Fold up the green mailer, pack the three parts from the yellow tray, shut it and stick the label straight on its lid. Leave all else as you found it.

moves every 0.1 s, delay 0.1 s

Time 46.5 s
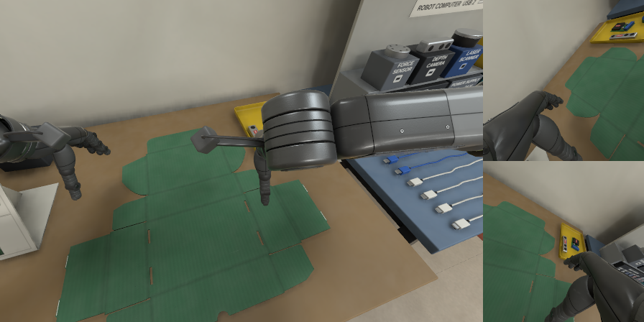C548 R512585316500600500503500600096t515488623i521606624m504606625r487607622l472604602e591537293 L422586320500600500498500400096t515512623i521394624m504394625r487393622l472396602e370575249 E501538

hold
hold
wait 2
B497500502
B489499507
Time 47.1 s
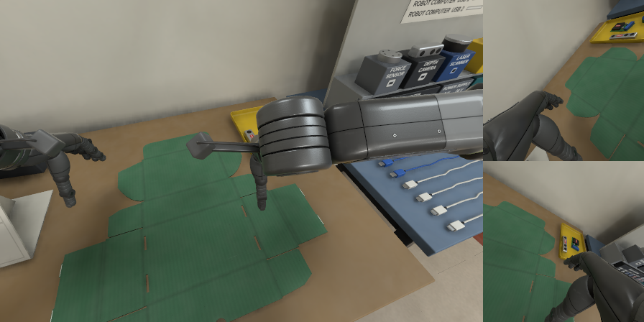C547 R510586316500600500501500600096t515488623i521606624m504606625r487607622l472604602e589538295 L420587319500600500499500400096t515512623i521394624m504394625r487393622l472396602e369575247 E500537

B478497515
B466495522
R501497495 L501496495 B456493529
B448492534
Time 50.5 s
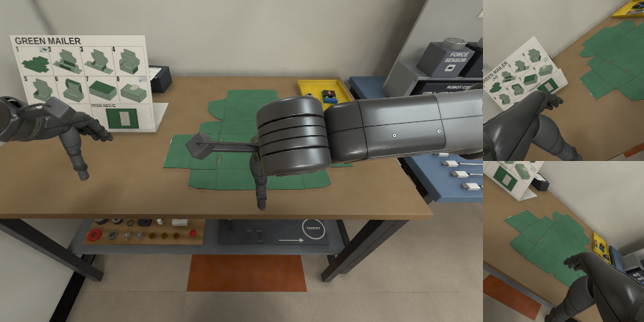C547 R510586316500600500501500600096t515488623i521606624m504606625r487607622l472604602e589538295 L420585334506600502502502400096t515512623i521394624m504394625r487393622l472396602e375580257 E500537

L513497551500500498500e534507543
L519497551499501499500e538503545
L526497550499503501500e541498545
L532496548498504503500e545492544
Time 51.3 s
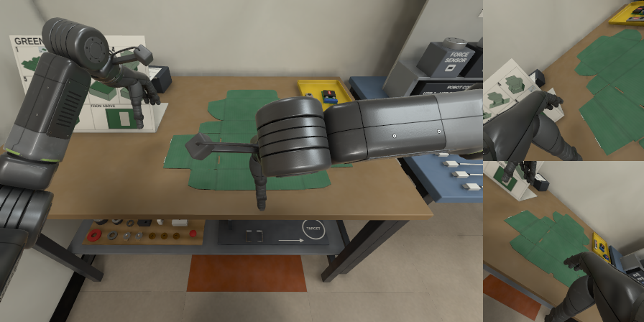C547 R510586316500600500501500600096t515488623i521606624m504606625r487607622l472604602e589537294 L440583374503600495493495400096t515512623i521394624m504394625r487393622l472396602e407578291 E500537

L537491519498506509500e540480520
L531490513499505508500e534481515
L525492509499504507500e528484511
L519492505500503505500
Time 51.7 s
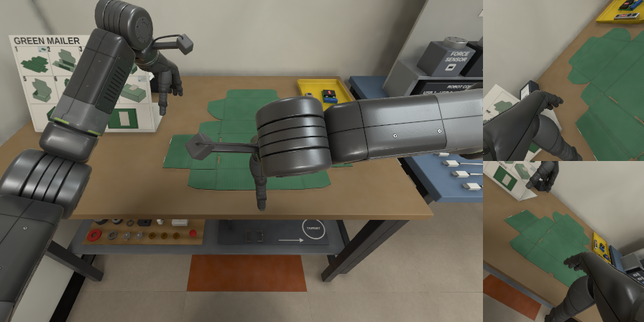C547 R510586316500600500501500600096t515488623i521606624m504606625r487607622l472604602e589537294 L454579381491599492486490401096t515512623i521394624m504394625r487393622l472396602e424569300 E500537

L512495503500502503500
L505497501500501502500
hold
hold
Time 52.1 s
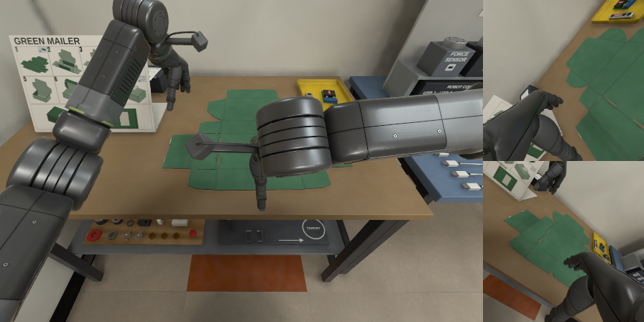C547 R510586316500600500501500600096t515488623i521606624m504606625r487607622l472604602e589537294 L458578382486599491484489402096t515512623i521394624m504394625r487393622l472396602e429565302 E500537

hold
hold
L500499498
L500498497
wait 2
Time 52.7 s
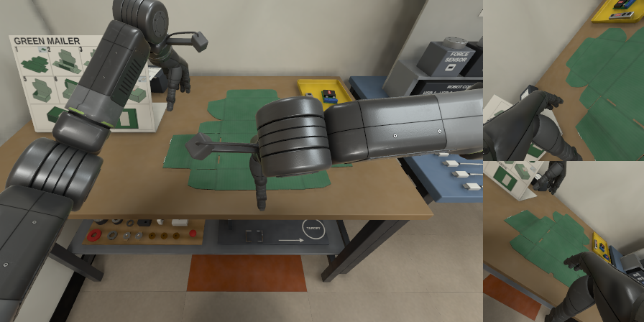C547 R510586316500600500501500600096t515488623i521606624m504606625r487607622l472604602e589537294 L458578382486599491484489402096t515512623i521394624m504394625r487393622l472396602e429566302 E500537

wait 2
R499500499499501501500
R497501497497502504500
R494502496494503508500
R491502494491505512500e505508499
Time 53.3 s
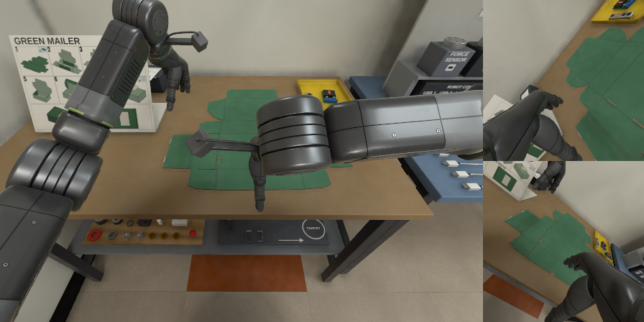C547 R509586315496600497503503600096t515488623i521606624m504606625r487607622l472604602e589538294 L458578382486599491484489402096t515512623i521394624m504394625r487393622l472396602e429566302 E500537

R488502493487508516500e507508498
R484502492484511520500e508512498
R481499492481513524500e510515497
R479495492478516527500e512517496
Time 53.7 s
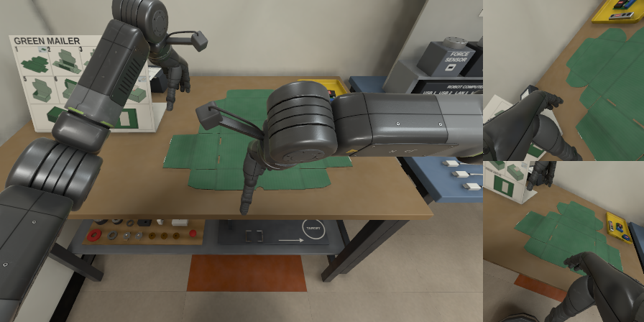C547 R503587313475595483510520597096t515488623i521606624m504606625r487607622l472604602e592542294 L458578382486599491484489402096t515512623i521394624m504394625r487393622l472396602e429565302 E500537

R479488495474519530500e512520495
R478482498470522533500e513522494
R479474504466526535500e516523492
R483465512462529538500e517523490
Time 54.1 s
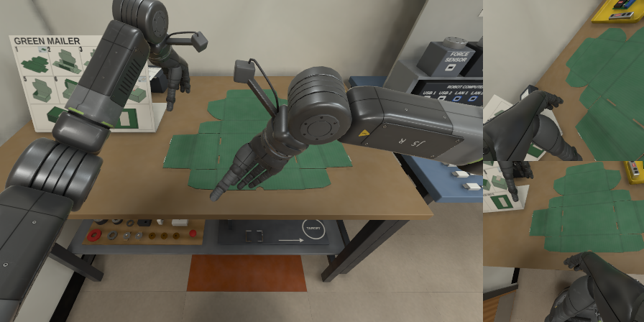C547 R491581310428560465517564575096t515488623i521606624m504606625r487607622l472604602e597549292 L458578382486599491484489402096t515512623i521394624m504394625r487393622l472396602e429566302 E500537

R490456523458532541500e518525488
R501450535454534543500e519526486
R515447549450535544500e519526484
R533447562447536547500e519526481
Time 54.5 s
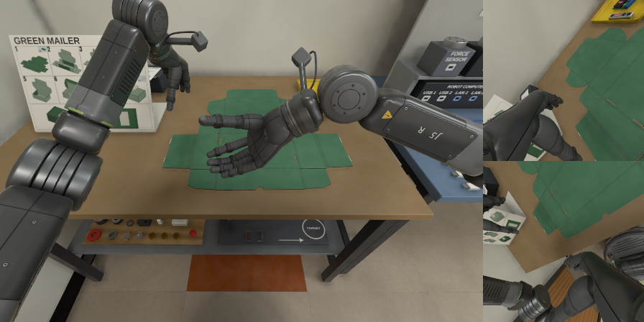C547 R488560322401492490490597520096t515488623i521606624m504606625r487607622l472604602e604559287 L458578382486599491484489402096t515512623i521394624m504394625r487393622l472396602e429565302 E500537

R552452573445536550500e520526479
R572459580444536553500
R588471582447534555500
R598480577452533557500
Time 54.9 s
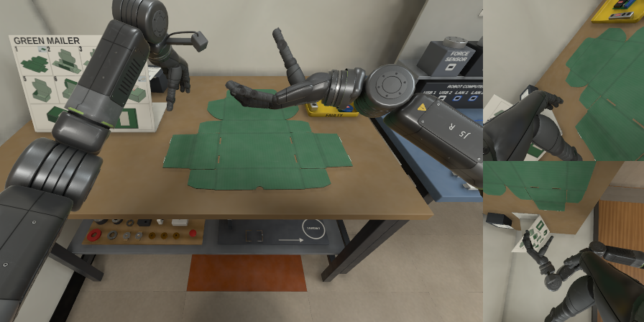C547 R512540355438450561425561474096t515488623i521606624m504606625r487607622l472604602e611568279 L457578382486599491484489402096t515512623i521394624m504394625r487393622l472396602e429566302 E500537

R601491569457531558500
R597500558464529557500
R585509548471528552500
R569515539477528544500e485520506
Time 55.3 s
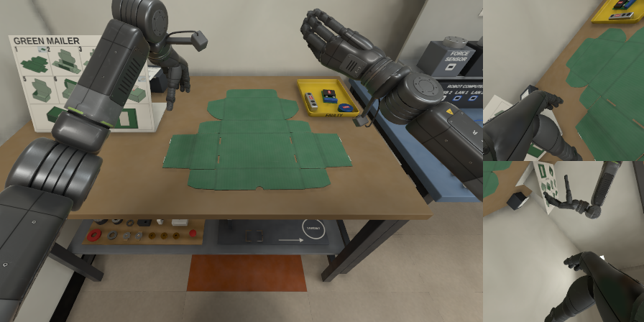C547 R556539384507476597403476501096t515488623i521606624m504606625r487607622l472604602e615576273 L457578382486599491484489402096t515512623i521394624m504394625r487393622l472396602e429565302 E500537

R548517530481527534500e477519513 L499499499
R525517523484524523500e470517520
R504516517484522514500e464513526
R488516512483519506500e459509528
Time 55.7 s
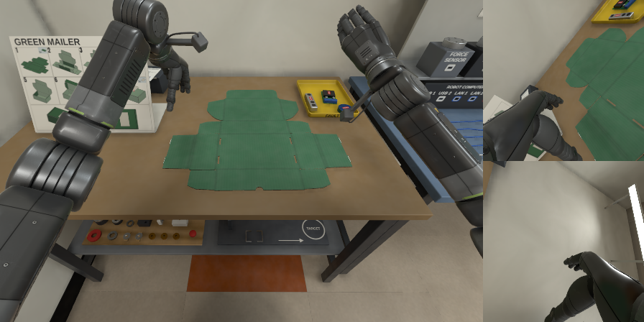C547 R575547395541509591427444539096t515488623i521606624m504606625r487607622l472604602e608583277 L457578382486599491484489402096t515512623i521394624m504394625r487393622l472396602e429566302 E500537

R477515507481515502500e456506527
R472516501479511500500e455502525
R471519497476508501500e458500522
R477521494475507503500e463495519
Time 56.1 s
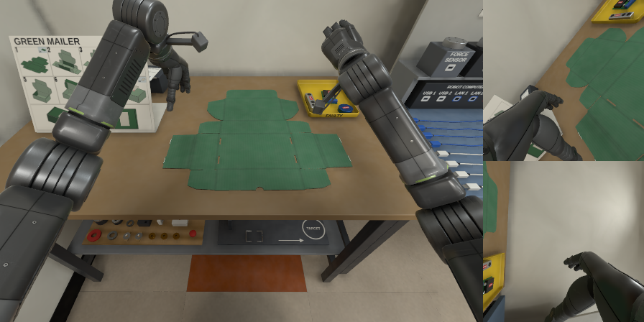C547 R568557398559538571443457570096t515488623i521606624m504606625r487607622l472604602e592585287 L458578382486599491484489402096t515512623i521394624m504394625r487393622l472396602e429566302 E500537

R486523493474506508500e469491517
R499524492473508514500e477485514
R510524490472510520500e486481512
R516521488474512524500e494478510
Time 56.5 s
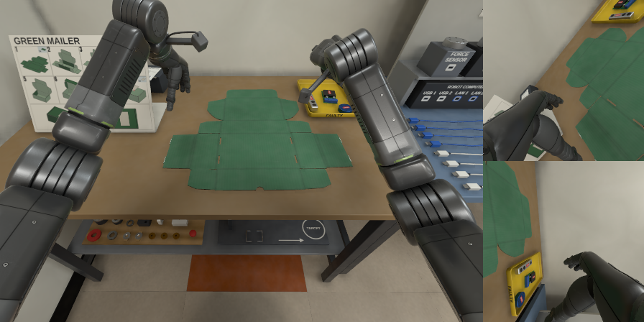C547 R564569394557569545456479587096t515488623i521606624m504606625r487607622l472604602e580582294 L458578382486599491484489402096t515512623i521394624m504394625r487393622l472396602e429566302 E500537

R516516487478512524500e498479508
R514511487481512522500e500480506
R509507486483510519500e500482505
R506504487485508516500e500485503
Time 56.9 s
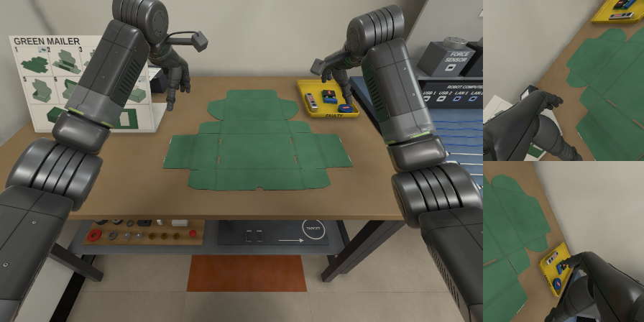C547 R569577388534593512475496597096t515488623i521606624m504606625r487607622l472604602e579574297 L458578382486599491484489402096t515512623i521394624m504394625r487393622l472396602e429565302 E500537

R503502488488506513500e499487503
R501500490491505511500e499490502
R500499492493504508500
R500499494496502505500
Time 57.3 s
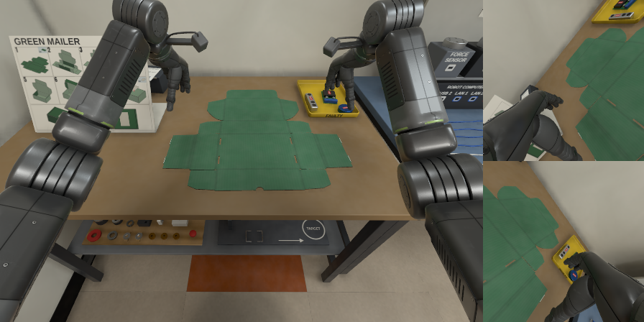C547 R570578383517598495483508598096t515488623i521606624m504606625r487607622l472604602e579570298 L458578382486599491484489402096t515512623i521394624m504394625r487393622l472396602e429566302 E500537

R500499496498501502500
hold
hold
hold
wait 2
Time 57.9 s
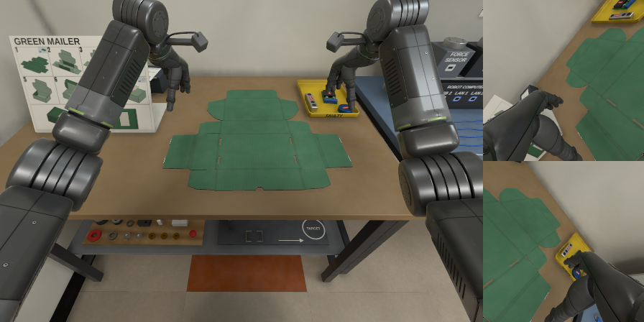C547 R570578382514599491484511598096t515488623i521606624m504606625r487607622l472604602e579569298 L458578382486599491484489402096t515512623i521394624m504394625r487393622l472396602e429566302 E500537

R499498498
R499497498
hold
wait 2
R499522499 L500522499
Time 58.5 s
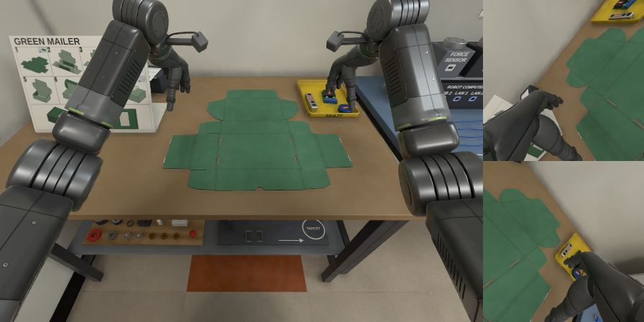C547 R569578382514599492484511598096t515488623i521606624m504606625r487607622l472604602e579568298 L458578382486599491484489402096t515512623i521394624m504394625r487393622l472396602e429566302 E500537

R499545499 L500544499
R500559499 L499559499
R500556499 L499557499
R499556498 L499557498
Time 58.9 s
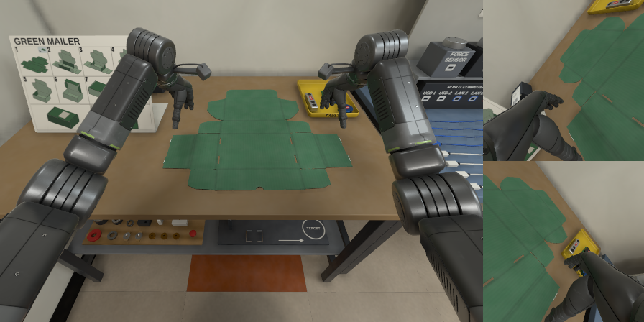C547 R569595382514599491484511598096t515488623i521606624m504606625r487607622l472604602e580578295 L458596382486599491484489402096t515512623i521394624m504394625r487393622l472396602e427575299 E500537

R499554498 L500553498
R500540499 L500540499
R500525499 L499525499
R499509499 L500510499
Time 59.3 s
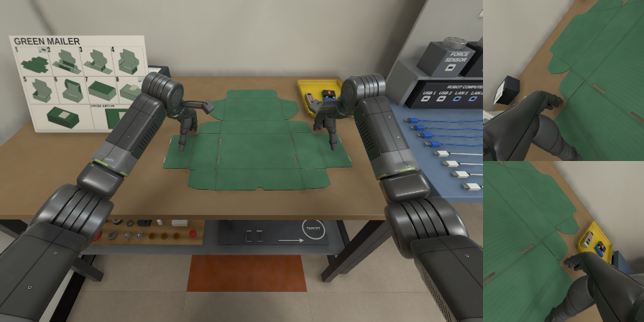C547 R569615382514599491484511598096t515488623i521606624m504606625r487607622l472604602e580589290 L457615382486599491484489402096t515512623i521394624m504394625r487393622l472396602e427586295 E500537

L500502498
R499500496 L500500495
R499500492 L499500492
R497500482 L496500483
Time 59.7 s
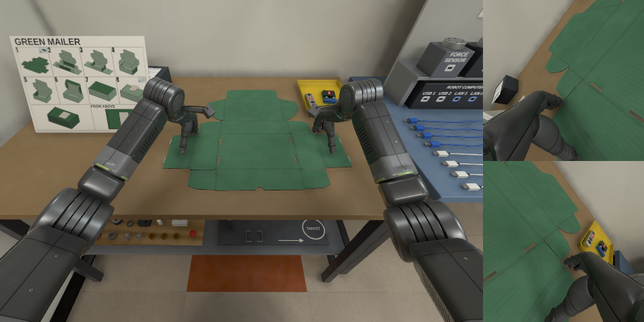C547 R569617382514599492484510598096t515488623i521606624m503607625r487607622l472604602e580591290 L458616381486599492484490402096t515512623i521394624m504392625r487393622l472396602e426588294 E500537

R494500472 L493500473
R492500466m501498501 L491500467
R491500465 L490500467m501502501
R492500466m501498501 L491500468m501503501
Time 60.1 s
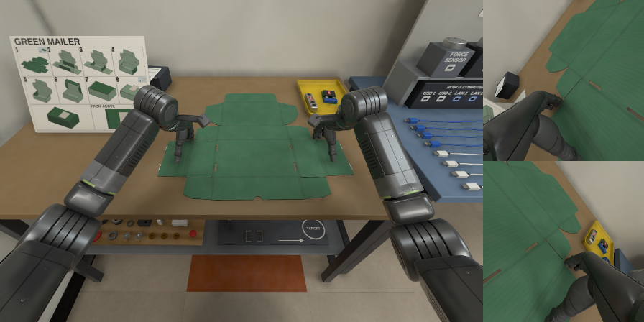C547 R567617373514599493484509598096t515488623i521606624m504608625r487607622l472604602e583598284 L455617372486599492484490402096t515512623i521394624m504392625r487393622l472396602e420594289 E500537

R492500467m501497500e510513485 L491500468
R492500467 L491500467
R492500466 L491500467e480508483
R492500466 L491500467m500503500
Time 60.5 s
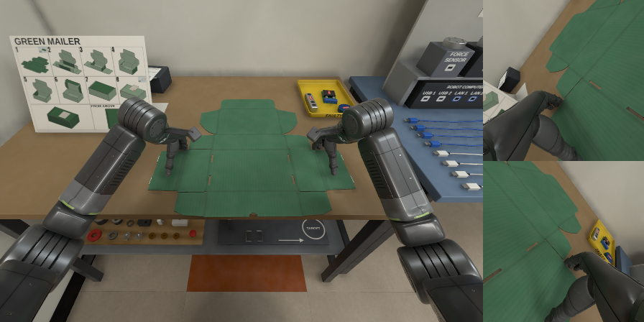C547 R564616360514599493484509598096t515488623i521607624m505606625r487607622l472604602e588604277 L452616360486599493484490402096t515512623i521394624m505393625r487393622l472396602e412599283 E500537

R492500466i501498501m500499501 L491500467m499503500
R492500466498501500500 L492500467499501500500i500501500
R492500467m499499501 L492500468
R492500467m499499500 L492500468i500502501m500500501
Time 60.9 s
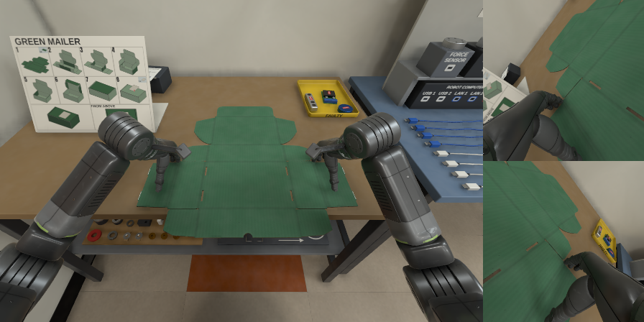C547 R560616345514599492485510598096t515488623i521606624m504606626r487607622l472604602e590609271 L448617346486599493483491402096t515512623i521394624m504395625r487393622l472396602e404602275 E500537

R493500468 L492500470
R495500475m500499500 L494500477i500501501
R497500484 L496500485
R498500493 L498500493498500500500
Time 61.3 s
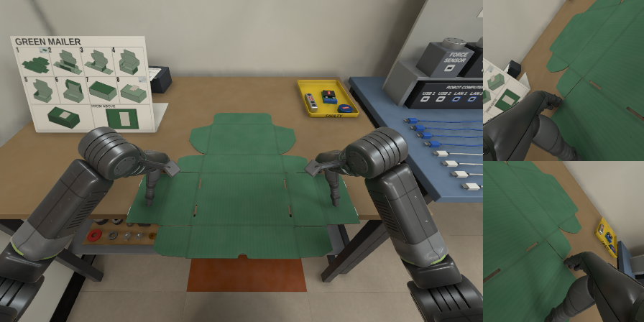C547 R557616335514599492485510598096t515488623i521606624m503606625r487607622l472604602e591613265 L446617336486599493483491402096t515512623i521394624m504393626r487393622l472396602e398604268 E500537

Ri500499500 L499500497
Rm501499500 Lm501502500
hold
Li501498500
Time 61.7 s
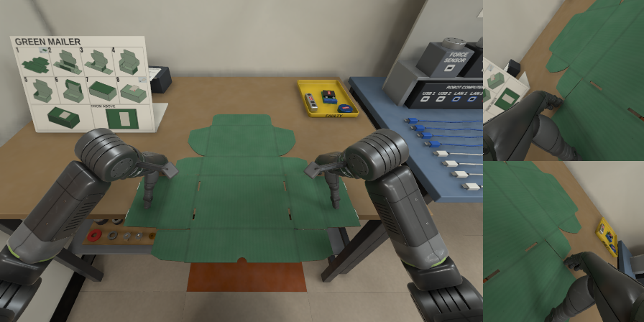C547 R557616333514599492485510598096t515488623i521605624m503606625r487607622l472604602e591613265 L445616334487599492483490402096t515512623i521396625m504393625r487393622l472396602e397604267 E500537

R499486501499500502500i499500500 L502488500500501500500t500496501i501500500m500505500r500505500l500503502
R498459505499501504500e505476526 L505467501500504501500t500492502i500505501m500502500r500507500l500505503
R496446510498505511500m500501500e512462533 L514459497502510501500t500489503i499507502m500504500r500504500l500503502
R493456511495511521500m500501500e514466524 L526472486505519501500t500499501i499503501m500502500
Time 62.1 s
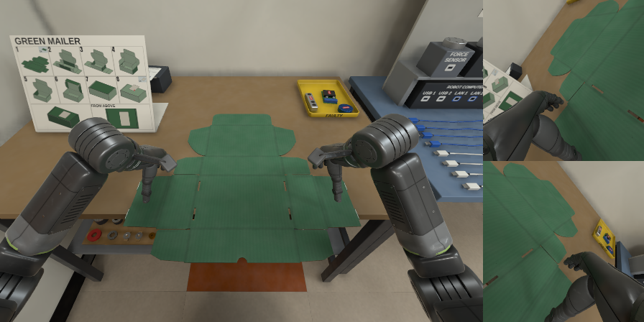C547 R556606335510599491486511598096t515488623i521605624m504605625r487607622l472604602e592610269 L446608335486599493479490403094t515507624i521398625m504397625r488399622l472399604e398602270 E500537

R489473510493515530500e512480509 L535490476506525502500
R487481509493516533500e513489500 L537497473507526502500
R487483509492517534500e513494496 L538499473507527502500
R488484510492517534500e503503495 L538500473506527501500
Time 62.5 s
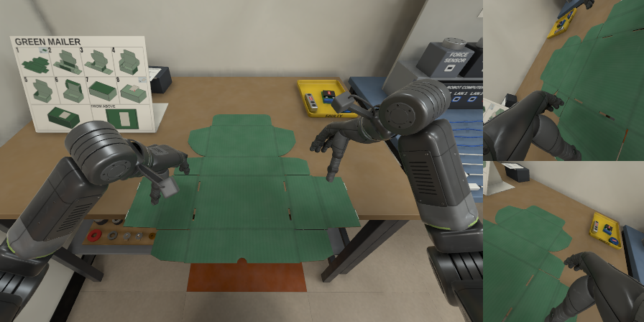C547 R550596339467593484500517599096t515488623i521605624m504606625r487607622l472604602e597600275 L460604326483598507448498414093t515507624i521399626m504399625r487398622l472400604e400601272 E500537

R490483513491517532500e491509499 L537500474506527501500
R494483518488518531500 L536500473507527501500
R498482522485518529500 L535500473507527502500
R501480525483518529500 L536500473507527502500
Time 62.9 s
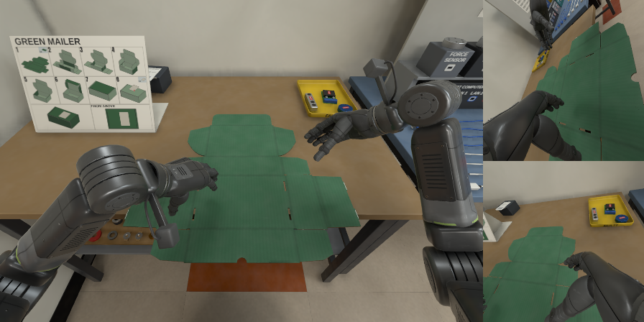C547 R545588346426566485513535593096t515488623i521605624m504606625r487607622l472604602e596601274 L475604316486596523420503440093t515507624i521399626m504399625r487398622l472400604e402603272 E500537

R503481526482517528500 L536499474506526501500
R505482527481518527500 L536500474506526501500
R507482529480518525500 L535501474507527502500
R509483532478518524500 L535503473507527502500
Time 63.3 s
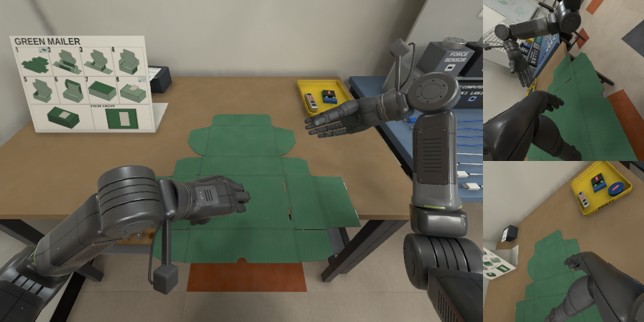C547 R546579357405529494515563576096t515488623i521605624m504606625r487607622l472604602e589601279 L490605306495593536403504474093t515507624i521399626m504399625r487398622l472400604e407605274 E500537

R511485535477517523500 L529516478505522501500
R512487536476517523500 L518536486503514500500
R514495537477518523500 L507542493501507500500
R517506540479518524500 L501529497
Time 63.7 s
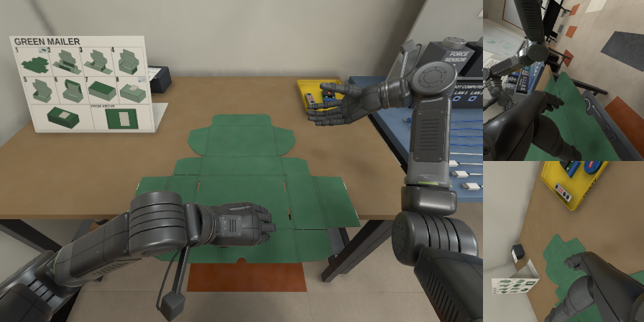C547 R550573372401497514504588548096t515488623i521605624m504606625r487607622l472604602e583594286 L501614299503591542400503501093t515507624i521399626m504399625r487398622l472400604e410608273 E500537

R518513540481517523500 L499515499
R517515535484515520500 L500511500
R511511523490511513500 L499509500
R505505511
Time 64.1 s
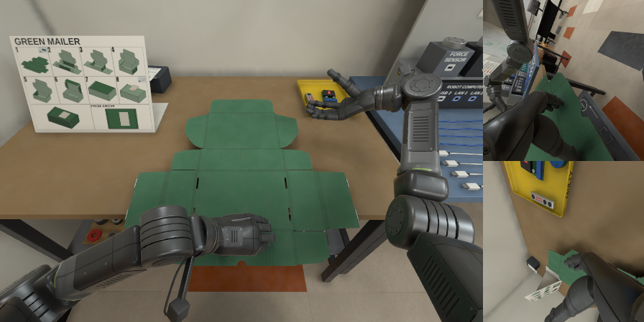C547 R557576387410475536485595528096t515488623i521605624m504606625r487607622l472604602e580589291 L501621298504591542400503503093t514507624i521399626m504399625r487398622l472400604e408612268 E500537

R501499502499502501500
hold
hold
Rt513505501i501508497m500510498r499509497l498504497
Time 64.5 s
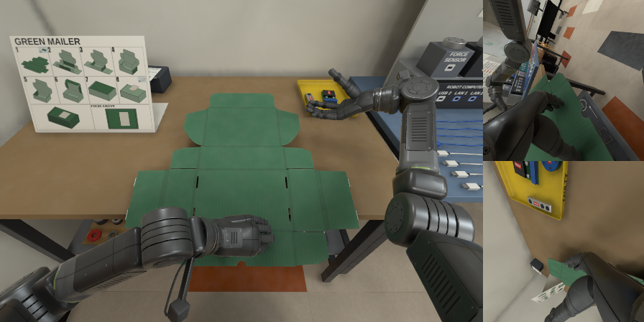C547 R559578390413472542481595524096t515488623i521605624m504606625r487607622l472604602e580588292 L501622298504591542400503503093t514508624i521399626m504399625r487398622l472400604e407612267 E500537

Rt520513501i503513494m500517495r498516493l496505497
Rt519526502i503509496m500517495r497516493l495504497 Lt502500501
Rt513536500i503507496m500516493r497515492l496504497
Rt508539496i502509495m500516492r498514490l497504497
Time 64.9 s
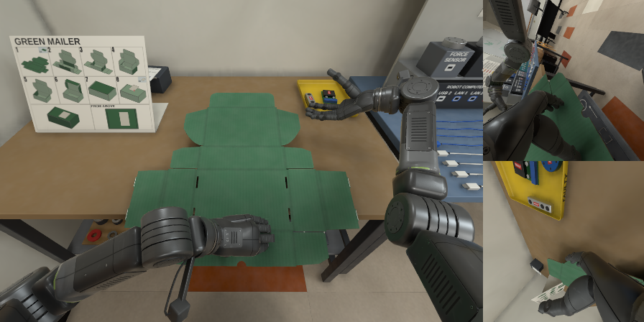C547 R559578390413473542482595525096t534506625i523616619m504623621r485623615l468607600e580588291 L501622298504591542400503502093t514508624i521399626m504399625r487398622l472400604e407612267 E500537

Rt505540490i501509494m500515491r498514490 L500500499t502500500
Rt503537484i501509494m500511493r499513489
Rt501533482i501507495m500508495r499509492l499505496
Rt498529480i501509493m500506497r499507493
